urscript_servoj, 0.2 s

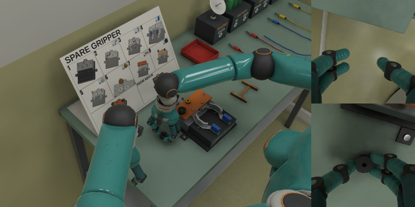R joints 89 14 -67 65 73 -89 -131, 499 74 22, 0 0 -100, -95 -31 0, 18, tips 0 -18 145, 12 19 147, -12 16 147. L joints 92 87 -77 116 -82 81 -118, 420 308 139, 0 0 -100, -98 -22 0, 40, tips 0 29 145, 12 -28 147, -12 -28 146. Torso joints 461. Base. Camera 79 566 915, 45 -48 -75, -71 -71 3
servoj([1.5550, 0.2387, -1.1648, 1.1326, 1.2756, -1.5580, -2.2815]) # right
rq_move(218) # right
set_thumb([0.000, -0.018, 0.145]) # right
set_index([0.012, 0.019, 0.147]) # right
set_middle([-0.012, 0.016, 0.147]) # right
servoj([1.6052, 1.5150, -1.3409, 2.0253, -1.4234, 1.4202, -2.0592]) # left
rq_move(174) # left
set_thumb([0.000, 0.029, 0.145]) # left
set_index([0.012, -0.028, 0.147]) # left
set_middle([-0.012, -0.028, 0.146]) # left
set_torso([0.461])
set_base([0.000, 0.000, 0.0000])

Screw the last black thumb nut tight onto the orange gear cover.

servoj([1.5904, 0.2682, -1.1344, 1.1760, 1.3053, -1.6091, -2.2815]) # right
rq_move(248) # right
set_thumb([0.000, -0.010, 0.143]) # right
set_index([0.012, 0.010, 0.145]) # right
set_middle([-0.012, 0.009, 0.144]) # right
rq_move(173) # left
set_index([0.012, -0.028, 0.146]) # left
